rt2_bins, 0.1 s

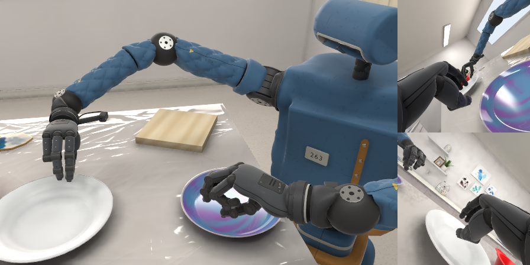R 672 -436 81, 49 47 -73, 49 55 68, 25, tips 16 26 123, 25 68 125, 6 68 125, -13 40 66. L 581 -114 97, 16 -66 -74, -6 74 -67, 25, tips 17 -26 123, 25 -67 124, 6 -67 125, -13 -41 66. Camera 982 119 499, -72 -50 -49, -57 82 0

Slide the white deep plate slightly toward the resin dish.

0 134 137 127 126 131 123 186 128 128 128 128 128 128 128 128 128 128 128 128 120 139 127 131 132 122 190 128 128 128 128 128 128 128 128 128 128 128 128
